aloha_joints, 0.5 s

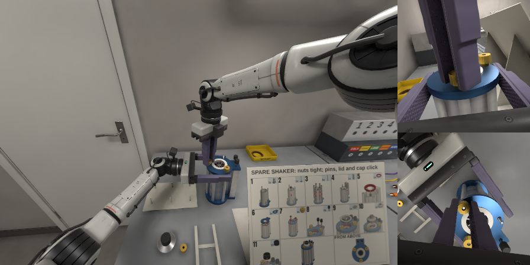R joints 126 -3 -145 61 -27 72 173, 555 -58 197, -1 0 -100, 65 -76 -1, 20. L joints 48 6 -39 54 -60 66 -87, 552 -122 164, -4 -100 0, -100 4 -1, 100. Torso joints 401. Base. Camera 160 -3 537, 88 -4 -48, -4 -100 0
[0.836, 0.106, -0.684, 0.950, -1.044, 1.147, -1.525, 0.78, 2.191, -0.056, -2.532, 1.056, -0.471, 1.258, 3.012, 0.16, 0.401, 0.000, 0.000, 0.000]

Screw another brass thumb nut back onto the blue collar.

[0.834, 0.107, -0.683, 0.954, -1.044, 1.143, -1.520, 0.71, 2.193, -0.057, -2.534, 1.060, -0.472, 1.253, 3.009, 0.27, 0.401, 0.000, 0.000, 0.000]
